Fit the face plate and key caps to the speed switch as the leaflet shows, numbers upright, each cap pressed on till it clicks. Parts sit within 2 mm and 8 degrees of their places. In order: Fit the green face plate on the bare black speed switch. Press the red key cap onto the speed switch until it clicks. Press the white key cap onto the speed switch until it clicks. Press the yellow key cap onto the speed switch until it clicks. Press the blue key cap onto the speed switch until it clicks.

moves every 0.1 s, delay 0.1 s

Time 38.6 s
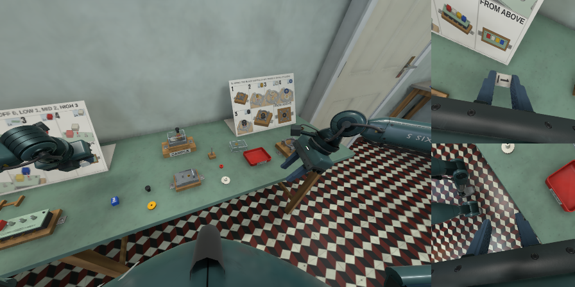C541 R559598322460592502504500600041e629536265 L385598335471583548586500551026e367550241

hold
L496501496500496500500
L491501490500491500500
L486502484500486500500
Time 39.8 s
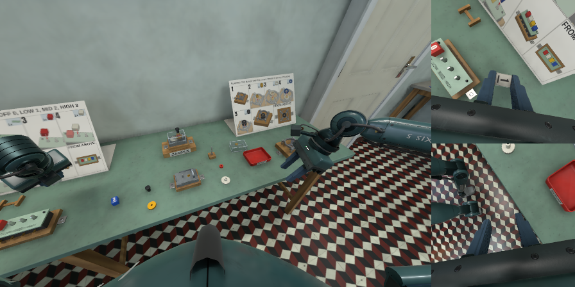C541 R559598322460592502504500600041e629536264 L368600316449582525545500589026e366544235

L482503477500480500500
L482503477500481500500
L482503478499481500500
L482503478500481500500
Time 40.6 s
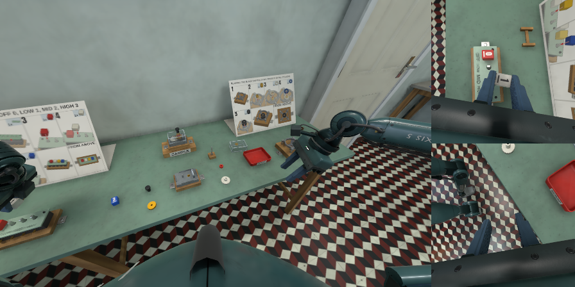C541 R559598322460592502504500600041e629536264 L353602297443582494489500599026e365539230

L485510480500482500500
L489515486500487500500
L495518492499492500500
L499513497500496500500
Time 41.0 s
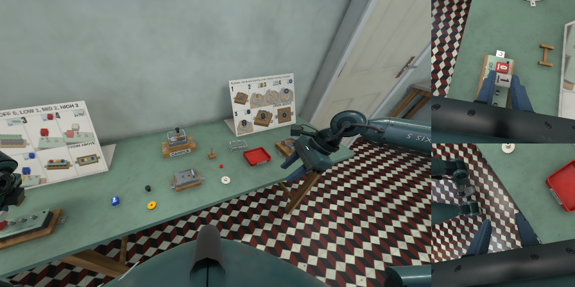C541 R559598322460592502504500600041e629536265 L347607290446582482468500595026e366538229

hold
hold
hold
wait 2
L500500501
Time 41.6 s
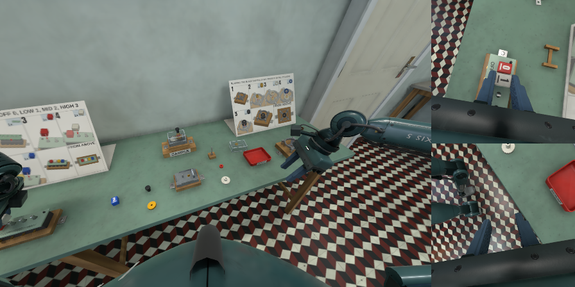C541 R559598322460592502504500600041e629536264 L347610289446582481465500594026e365539230

L500500502
hold
hold
hold
L500503500500501500500
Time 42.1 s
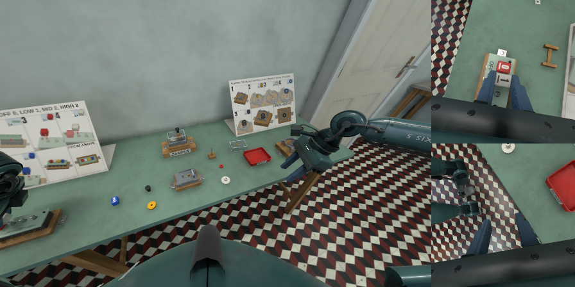C541 R559598322460592502504500600041e629536265 L347610290446582481466500594026e365540230

L500506500500502500500
L501508500500502500500
L501509499
L500511499
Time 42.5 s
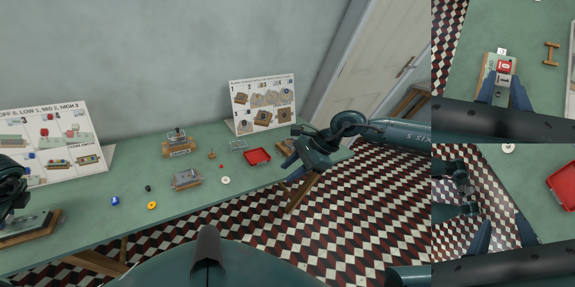C541 R559598322460592502504500600041e629536265 L347612290446582482468500595026e365540231

L500511500
L500511501
L500511500
L500511500
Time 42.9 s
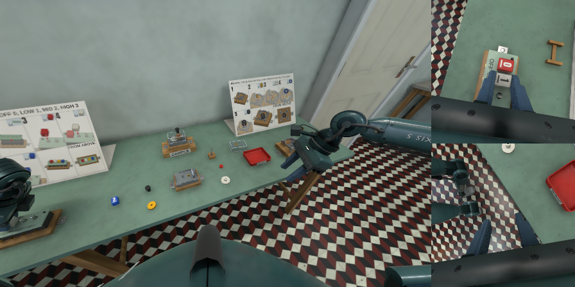C541 R559599322460592502504500600041e628536265 L347615290445581482467499595026e365542232

hold
hold
L500505500
L500500500
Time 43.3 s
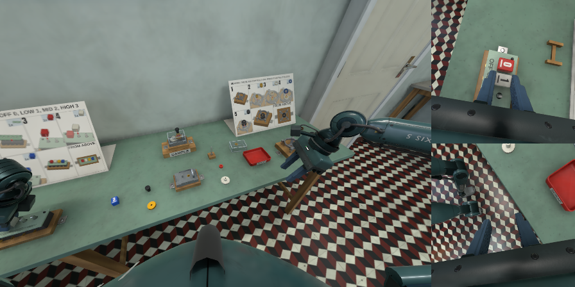C541 R559599322460592502504500600041e628536265 L347615290444581482467499595026e365542232

L500499500
hold
hold
L500504500
L500508500
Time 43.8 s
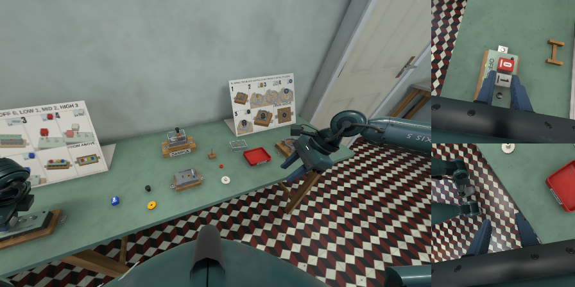C541 R559598322460592502504500600041e629536264 L347615290446582482468500595026e365541231

L500506500
L500503500500500499516
L500502500
hold
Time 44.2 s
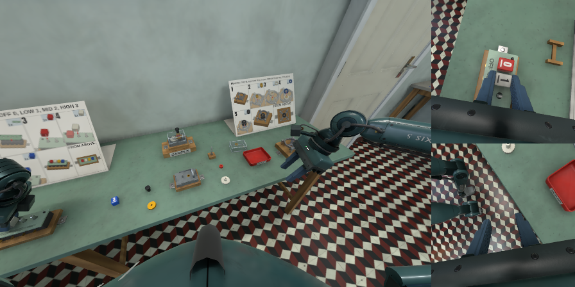C541 R559599322460592502504500600041e629536264 L347616290446582482468500595035e366542231

hold
L500498500
L500489501500501499500
L498477502500502499500
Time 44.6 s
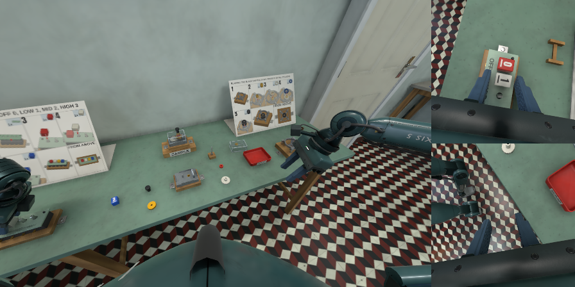C541 R559598322460592502504500600041e629536265 L347615290446582482468500595042e365541231

L489470505501506498500
L479470509501511497503
L470478513500514496500
L465487516500515495497
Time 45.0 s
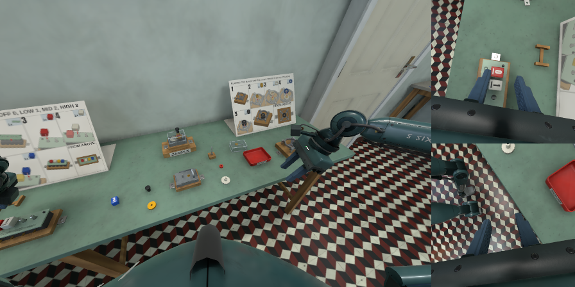C541 R559598322460592502504500600041e629536265 L341603293447584488478500598045e366535227

L463493517501516494500
L463493517501516495500
L464493516501516495500
L466495515501515496500
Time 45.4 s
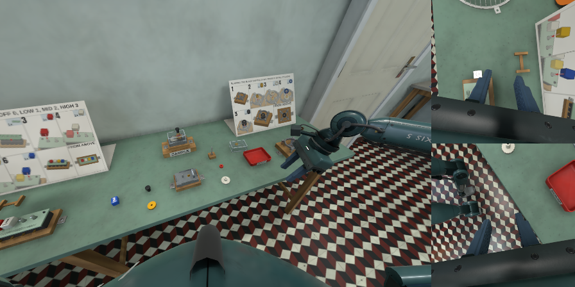C541 R559598322460592502504500600041e629536265 L328600299452588498498501600040e366535227

L473496512501512497500
L483497508500508498500
L491498504500504499500
hold
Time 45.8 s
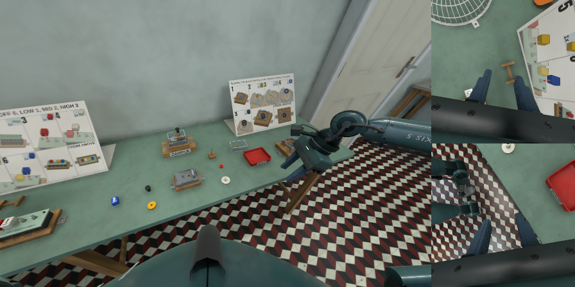C541 R559598322460592502504500600041e629536264 L317598303458591506515500599040e365538230

hold
hold
hold
B500502500
B500505500
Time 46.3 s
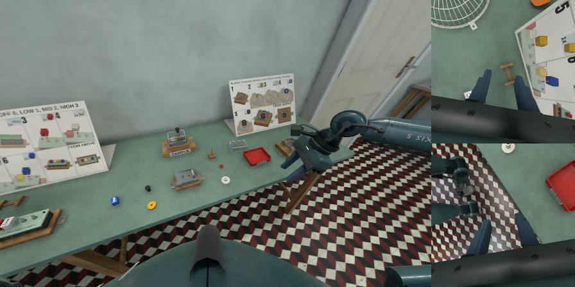C541 R559598322460592502504500600041e629536264 L316598304458591507516500599040e365539230

B499509500
B498512500
B497514500
B497516499
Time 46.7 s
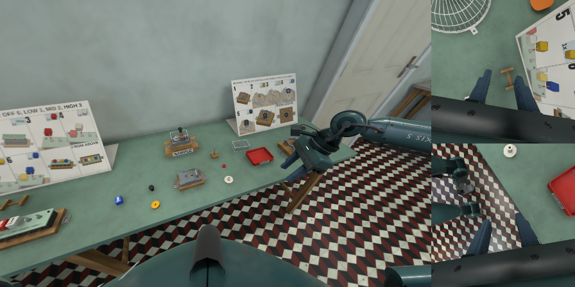C541 R559598322460592502504500600041e629536265 L316598304458591507516500599040e366539230

B497519499
B496522500
B495524500
B495526500
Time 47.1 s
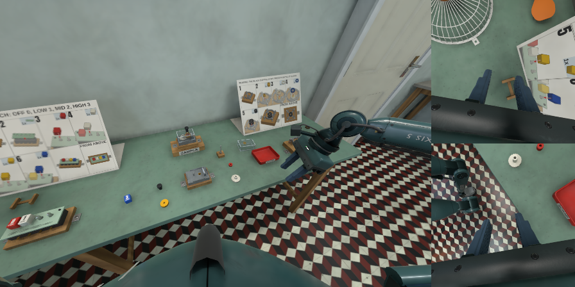C541 R559598322460592502504500600041e630536265 L316598304458591507516500599040e367539231

B495528500
B495530500
B494532499
B494534499
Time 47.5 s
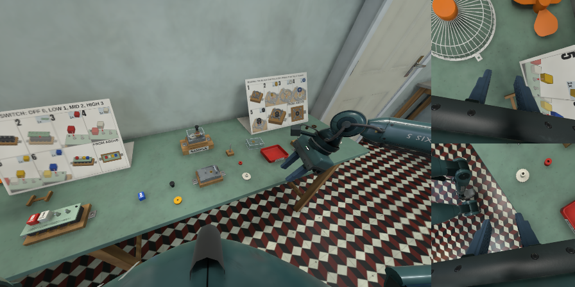C541 R559598322460592502504500600041e630536265 L316598304458591507516500599040e367539231

B493536500
B493537500
B493538500
B493539500
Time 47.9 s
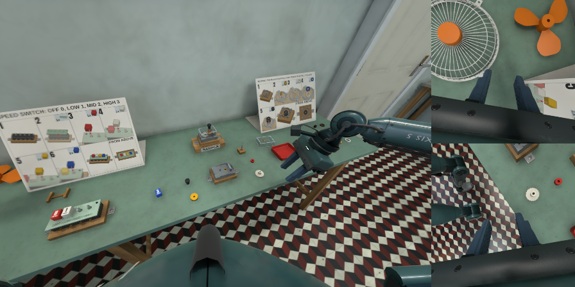C541 R559598322460592502504500600041e629536265 L316598304458591507516500599040e365539230

B493540500
B493541499
B493541499
B492541499
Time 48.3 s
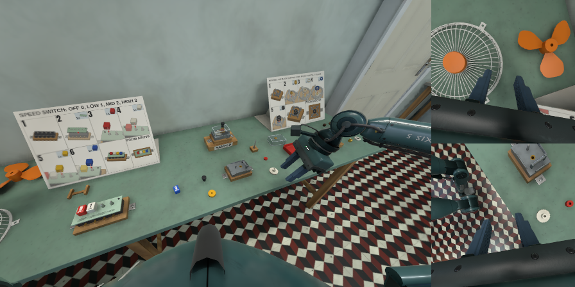C541 R559598322460592502504500600041e629536264 L316598304458591507516500599040e365539230

B492541500
B493541500
B493541500
B493541499
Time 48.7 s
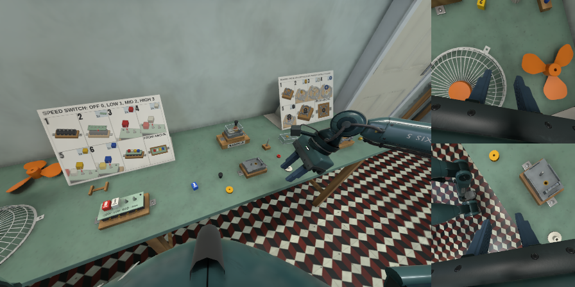C541 R559598322460592502504500600041e631536265 L316598304458591507516500599040e368539231

B493540499
B493539500
B493537500
B493536500
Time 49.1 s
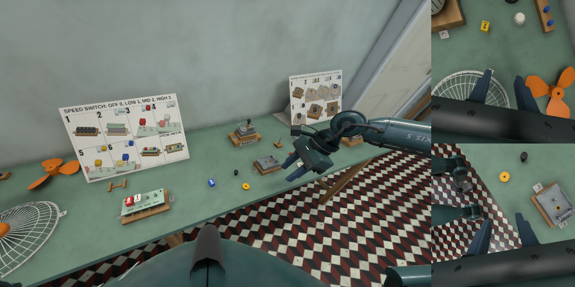C541 R559598322460592502504500600041e629536264 L316598304458591507516500599040e366539230

B493535500
B494533500
B495531499
B495529499
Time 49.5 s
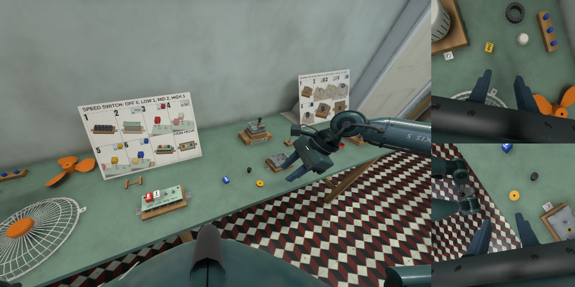C541 R559598322460592502504500600041e631536265 L316598304458591507516500599040e367539231

B495527500
B495525500
B496523500
B496521500
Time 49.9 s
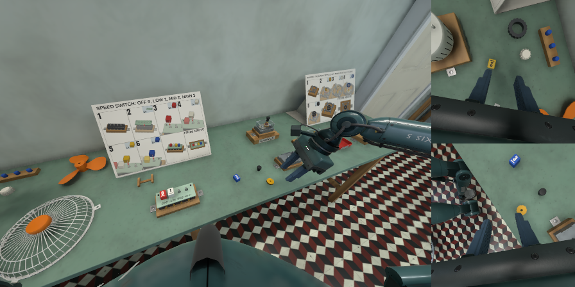C541 R559598322460592502504500600041e630536265 L316598304458591507516500599040e367539231

B497518500
B497515500
B498512500
B498509500
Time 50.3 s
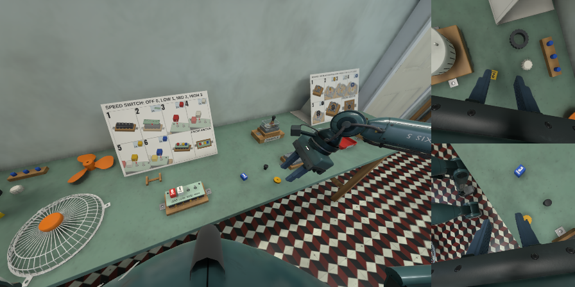C541 R559598322460592502504500600041e629536265 L316598304458591507516500599040e366539230

B499507500
hold
hold
hold
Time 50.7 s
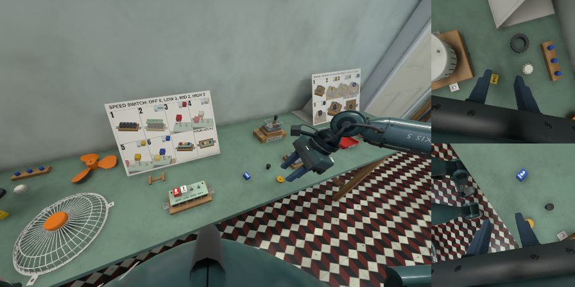C541 R559598322460592502504500600041e629536264 L316598304458591507516500599040e366539230

hold
hold
L500501500500496500512
L500502500500492499500
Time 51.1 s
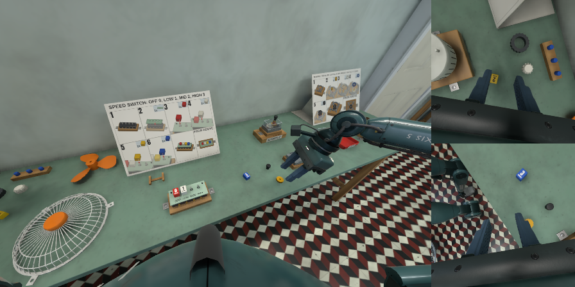C541 R559598322460592502504500600041e629536265 L316598304458591507516500599040e366539230

L500504500501487498500
L500505499501484498500
L500505498501481498500
L501505499501481498500
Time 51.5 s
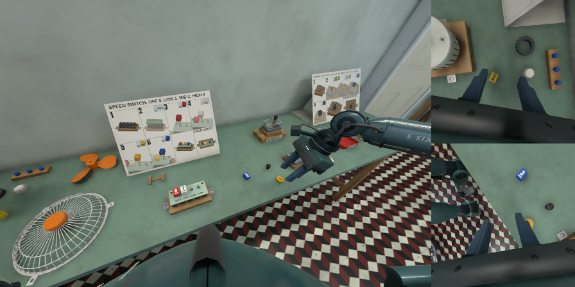C541 R559598322460592502504500600041e629536265 L316600303460591499496499600052e365542233

L501506499502480498500
L501505499502480498500
L501505499501481498500
L501505500501481498500
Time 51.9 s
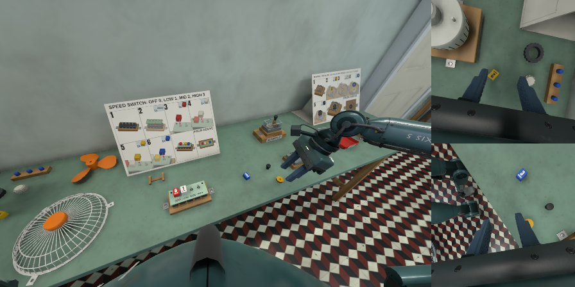C541 R559598322460592502504500600041e629536265 L316602303464593491467497594052e366548238

L501506499501481498500
L501506499501481498500
L501506499501481498500
L501505500501480497500
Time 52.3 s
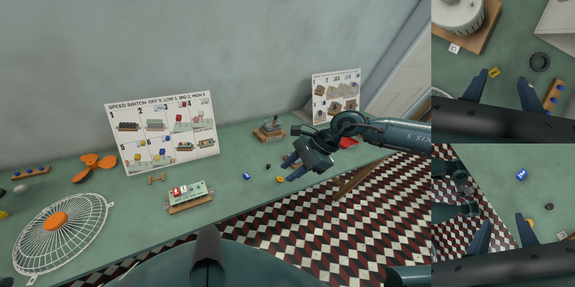C541 R559598322460592502504500600041e629536265 L317605303471594482440497580052e368553246

L501505500501480497500
L502505500501481498500
L502505500501481498500
L502506500501481498500
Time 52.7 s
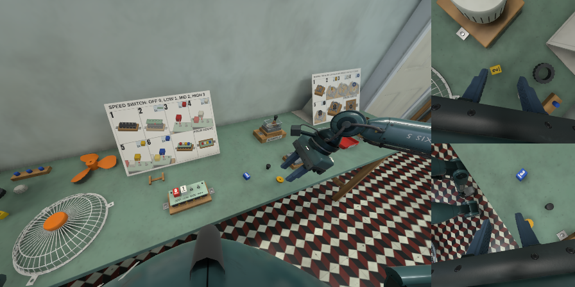C541 R559598322460592502504500600041e629536264 L318606303479595477422498562052e370555251

L501507500501481498500
L501508500501481498500
L501512499502481498500
L502515499502482499500
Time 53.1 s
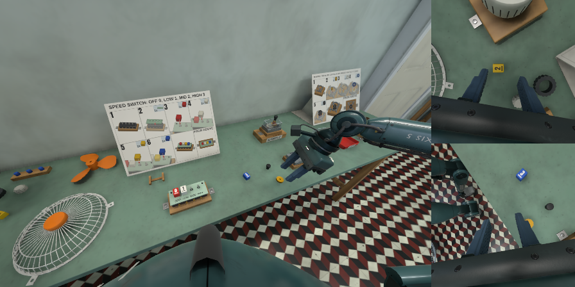C541 R559598322460592502504500600041e629536264 L318610303491596474406500534052e373557260

L501515499501486499500
L500512499501490500500
L500507499
hold
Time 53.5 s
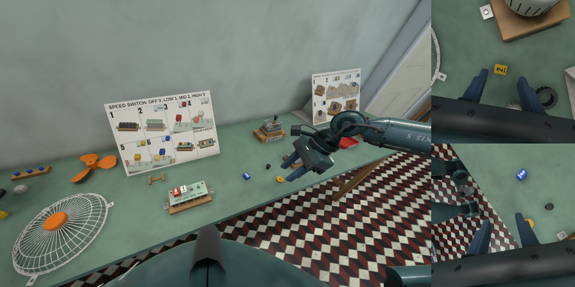C541 R559598322460592502504500600041e629536264 L319615302495597475402500519052e374558262

hold
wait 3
L499500499
hold
hold
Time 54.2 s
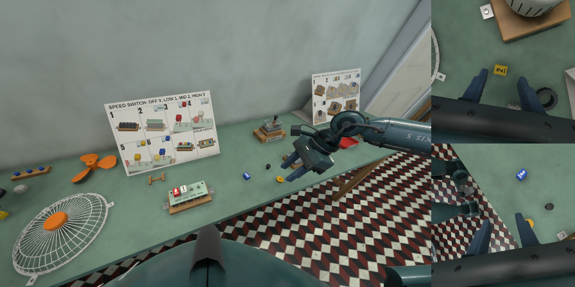C541 R559598322460592502504500600041e629536265 L318615302495597475402500520052e374558262

hold
L501512497
L501523495
L501526495
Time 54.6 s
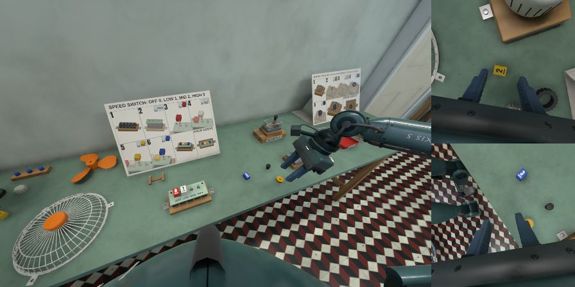C541 R559598322460592502504500600041e629536265 L319617301495597475402500520052e374559262

L500522497500500499462
L500516498
L500509499500500500500
hold
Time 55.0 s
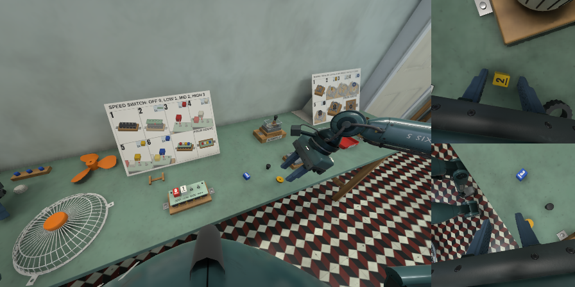C541 R559598322460592502504500600041e629536264 L319626300495597475402501520052e376562263

hold
L499500500
hold
L500500500
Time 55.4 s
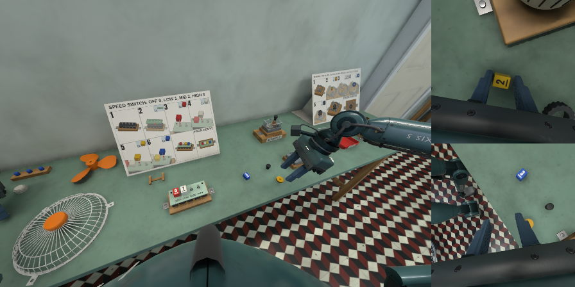C541 R559598322460592502504500600041e629536264 L319627300495597475402500520027e376562263

hold
hold
hold
L500489500
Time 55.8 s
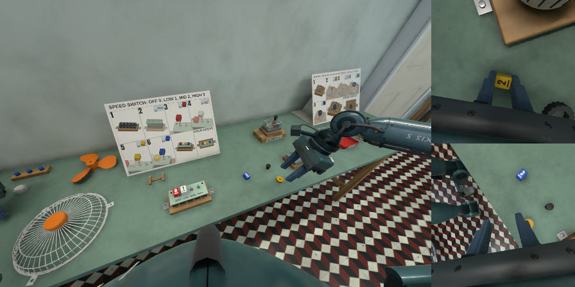C541 R559598322460592502504500600041e629536265 L319627300495597475402500520026e376562263

L500476500
L500463500
L501455500500501500500
L505452500500505500500
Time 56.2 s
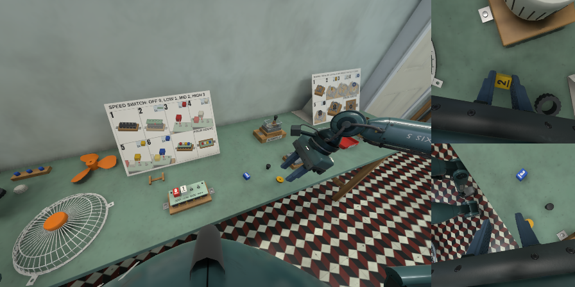C541 R559598322460592502504500600041e629536265 L319616300495597475402500520026e374559260

L509456500500509500500
L514468501500513500500
L516481502499516500500
L518490502499518499500
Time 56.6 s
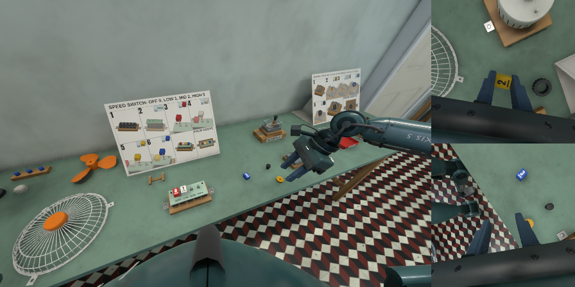C541 R559598322460592502504500600041e629536265 L324599300490597476407499537026e369553250

L518494503500518499500
L518497502500517500500
L516499502500515500500
L512500502500511499500
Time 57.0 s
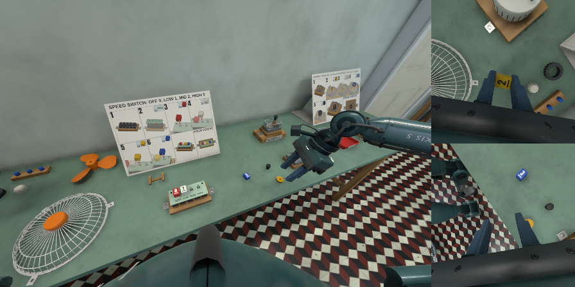C541 R559598322460592502504500600041e629536265 L330598301485596478418500557026e367551244

L507500502500507499500
L503500501
hold
hold
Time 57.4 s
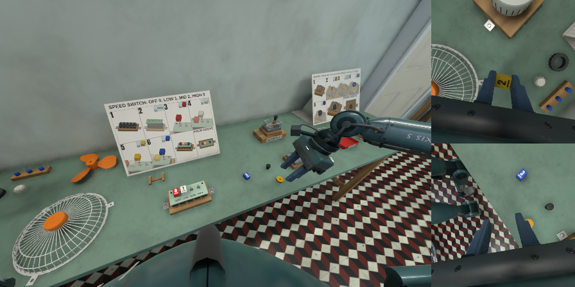C541 R559598322460592502504500600041e629536265 L333598301484597480423500564026e367550242

L505500500500504500500
L512501501500509500500
L519501503500514500500
L523501504500517500500
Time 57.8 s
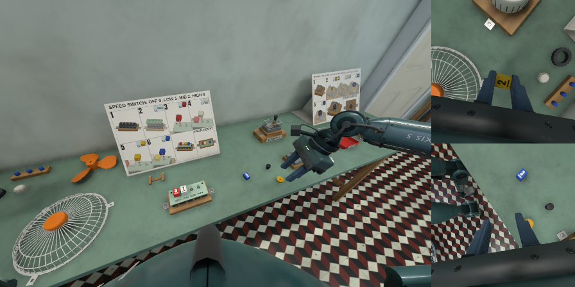C541 R559598322460592502504500600041e629536265 L336598302482597481429500570026e366549240

L525501504500519500500
L526501503500519500500
L527501504500519499500
L527501504500519499500
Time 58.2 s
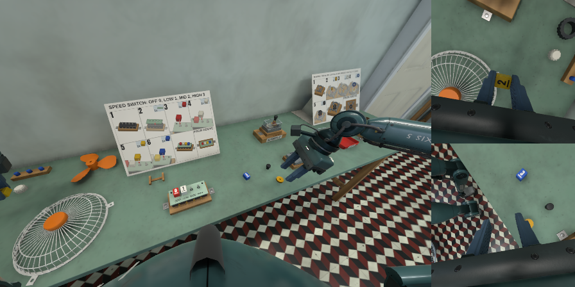C541 R559598322460592502504500600041e629536265 L346598303477596487450500587026e366545236

L526501504500520500500
L526501504500520500500
L526501504500519500500
L526501504500519500500
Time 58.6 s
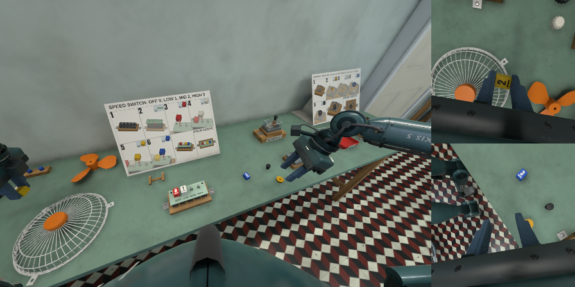C541 R559598322460592502504500600041e629536265 L359599305474596495480500598026e365542233

L526501504500519500500
L527501504500519500500
L527501504500519500500
L527501504500520499500
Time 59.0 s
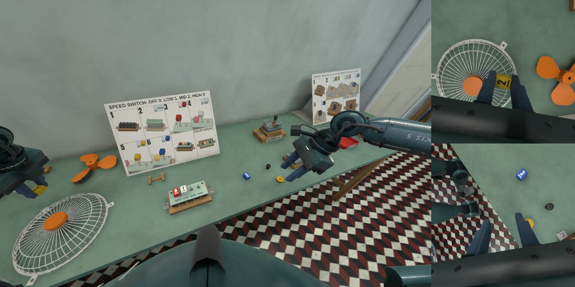C541 R559598322460592502504500600041e629536265 L370599307473596502508500600026e365542233

L527501505500520499500
L527501504500519500500
L527501504500519500500
L527502504500520500500
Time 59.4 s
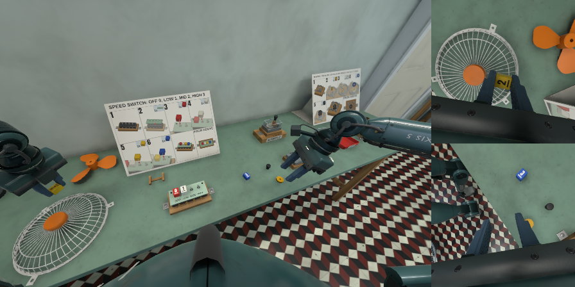C541 R559598322460592502504500600041e629536264 L380599308475596508533500594026e366543234

L527502504500520500500
L527501504500519500500
L527501504501519500500
L527501504500519500500
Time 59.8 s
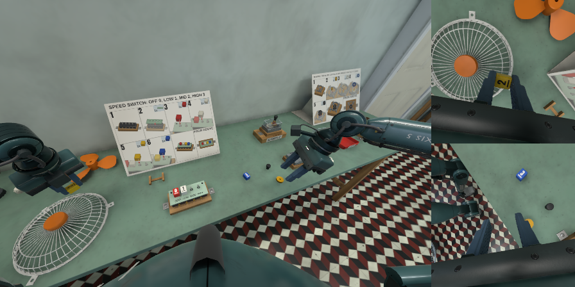C541 R559598322460592502504500600041e629536264 L393600310479596516561500579026e366547237

L527501504500519499500
L527501504500519499500
L527501503500520500500
L528502503500520500500
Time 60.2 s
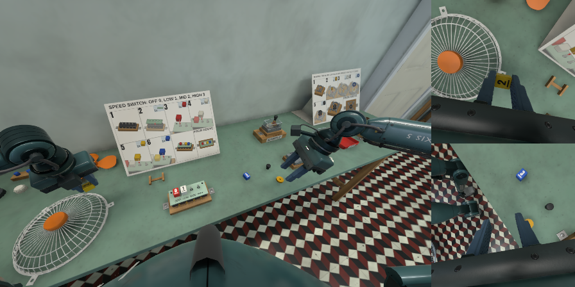C541 R559598322460592502504500600041e629536265 L404601312485597521581500559026e367552241

L528502504500519500500
L528501504500519500500
L527501504501519500500
L528501503501519500500
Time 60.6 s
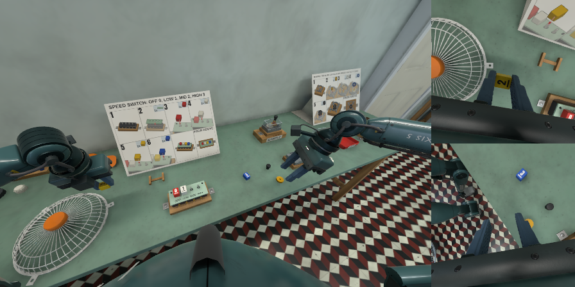C541 R559598322460592502504500600041e629536264 L415601313490597524593500537026e368557245

L528501503500520500500
L528501504500520500500
L527501503500519499500
L527501503500519499500
